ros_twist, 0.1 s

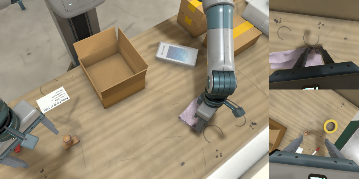R 620 -399 241, 0 1 -100, 34 -94 0, 100. L 808 113 36, 14 -2 -99, 24 -97 6, 53. Camera 885 -258 809, -40 27 -88, 57 82 -1

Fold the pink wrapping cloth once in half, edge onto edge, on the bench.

right_twist: {linear: {x: 0.000, y: 0.000, z: 0.000}, angular: {x: 0.00, y: 0.00, z: 0.00}}
right_gripper: {position: 0.100}
left_twist: {linear: {x: 0.003, y: -0.025, z: -0.029}, angular: {x: 0.00, y: 0.00, z: 0.00}}
left_gripper: {position: 0.053}
